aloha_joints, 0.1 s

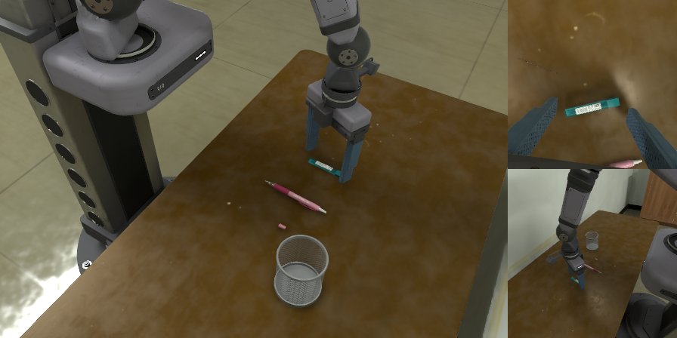R joints -23 44 111 0 24 -42, 422 154 484, 1 0 -100, 91 -42 1, 100. Torso joints 514. Camera 611 -457 1145, -35 57 -74, 85 53 0
[-0.403, 0.774, 1.938, -0.002, 0.420, -0.728, 0.78, 0.514]

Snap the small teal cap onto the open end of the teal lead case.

[-0.398, 0.780, 1.910, -0.009, 0.442, -0.395, 0.78, 0.514]
